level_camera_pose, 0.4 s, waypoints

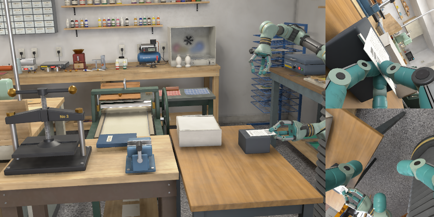R 518 345 1923, -24 93 -26, 97 25 3, 50, tips 0 -33 147, 29 16 147, -28 16 147. L 475 548 1507, -100 0 -7, 0 -100 0, 0, tips 0 9 146, 5 -3 146, -6 -3 147. Base. Camera 622, -1 27 96, 100 3 0
R630586731476593474597525503050t500500500i500500500m500500500 L619637627400500493500400500000t500500500i500500500m500500500 B500500500

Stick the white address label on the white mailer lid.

L620635627400500493500400500000t500490495i488507492m514508491
